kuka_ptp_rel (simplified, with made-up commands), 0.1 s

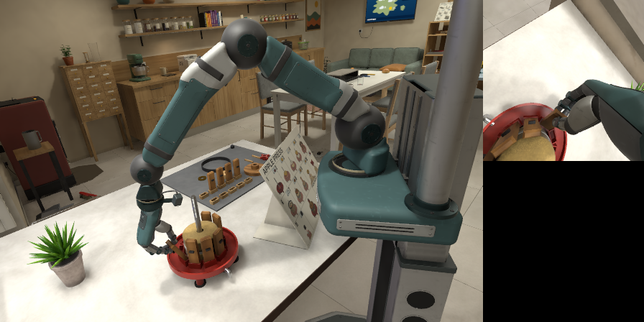R joints -22 45 95 33 -33, 541 185 140, -25 -45 -86, 53 67 -51, 8, tips 16 34 124, 24 57 126, 6 58 125. Torso joints 728. Base. Camera 153 719 656, 26 -87 -42, -96 -25 -9

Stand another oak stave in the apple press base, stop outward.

PTP_REL {A1 0.07, A2 0.04, A3 -0.01, A4 -0.04, A5 -0.07}
GRIP(0.0)
SET_thumb({thumb_x -0.7, thumb_y -2.2, thumb_z 0.6})
SET_index({index_x 0.6, index_y 1.9, index_z 0.5})
